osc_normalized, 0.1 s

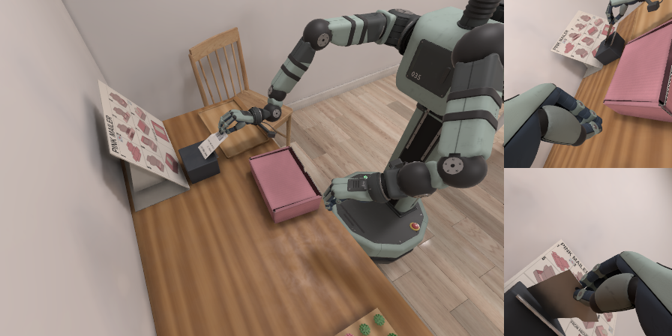R 737 -235 933, 88 2 -47, 47 1 88, 0, tips 13 36 104, 18 45 105, 4 45 104, -10 42 101. L 593 181 964, 19 -17 -97, -73 64 -25, 0, tips 12 -36 104, 17 -42 106, 3 -40 105, -10 -42 102. Base. Camera 900 433 1528, -23 -60 -76, -90 42 -6

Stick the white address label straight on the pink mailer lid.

[-0.056, 0.053, 0.092, 0.001, 0.010, -0.008, 0.99, 0.000, 0.000, 0.000, 0.000, 0.000, 0.000, 0.000, 0.000, 0.000, 0.000, 0.000, 0.000, 0.000, 0.000, 0.000, 0.000, 0.000, 0.000, 1.00, 0.000, 0.000, 0.000, 0.000, 0.000, 0.000, 0.000, 0.000, 0.000, 0.000, 0.000, 0.000, 0.000, 0.000, 0.000]
